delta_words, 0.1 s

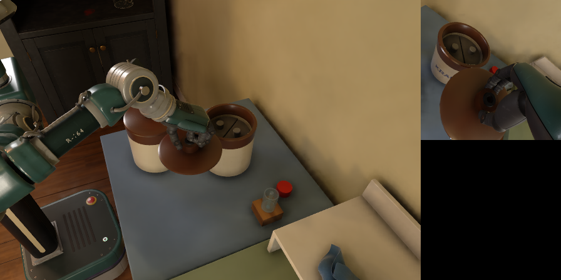R -40 515 486, -1 100 0, 94 1 34, 34, tips 15 22 124, 25 71 125, 6 71 125, -10 43 56, -22 42 51. Camera 1491, 1 72 69, 100 -1 0

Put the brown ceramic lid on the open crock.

R right 23 up 8 away 27 tipaway 0 close 15t501517496i499491498m500491497r500500500l500500500
